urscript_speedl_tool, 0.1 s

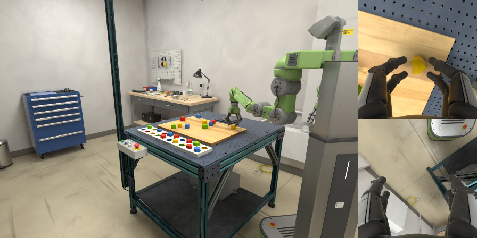R 1101 434 1553, 0 100 0, -99 0 -11, 126, tips 18 -74 147, 18 74 147, -18 74 147, -18 -74 147. L 433 457 1572, 3 100 4, 83 0 -56, 44, tips 19 30 146, 18 -30 146, -18 -30 146, -18 30 146. Base. Camera 523, 0 25 97, 100 1 0

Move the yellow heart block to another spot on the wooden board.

speedl(in_tool([0.000, 0.000, 0.000, 0.00, 0.00, 0.00]), a=5) # right
rq_move(0) # right
set_thumb([0.000, 0.000, 0.000]) # right
set_index([0.000, 0.000, 0.000]) # right
set_middle([0.000, 0.000, 0.000]) # right
set_ring([0.000, 0.000, 0.000]) # right
speedl(in_tool([-0.003, 0.000, 0.023, 0.00, 0.00, 0.00]), a=5) # left
rq_move(169) # left
set_thumb([0.000, -0.015, 0.000]) # left
set_index([0.000, 0.010, 0.000]) # left
set_middle([0.000, 0.010, 0.000]) # left
set_ring([0.000, -0.010, 0.000]) # left
set_base([0.000, 0.000, 0.00])
